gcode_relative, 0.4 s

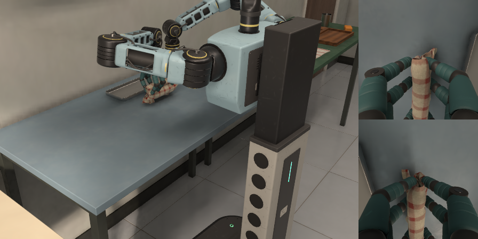R 455 -50 75, 0 0 -100, -100 -6 0, 6, tips 18 -10 131, 19 12 131, -19 13 131, -19 -17 131. L 446 75 74, 0 0 -100, 100 6 0, 15, tips 19 14 131, 19 -16 131, -19 -13 130, -19 19 130. Base. Camera -660 1060 715, 61 -64 -47, -72 -70 0

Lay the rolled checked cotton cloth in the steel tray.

T1 G91 G1 X0.0 Y0.0 Z0.0 A0.0 B0.0 C0.0 S5.5
T2 G91 G1 X0.0 Y0.0 Z0.0 A0.0 B0.0 C0.0 S0.4
M100 (base) 17.8 0.0 0.0
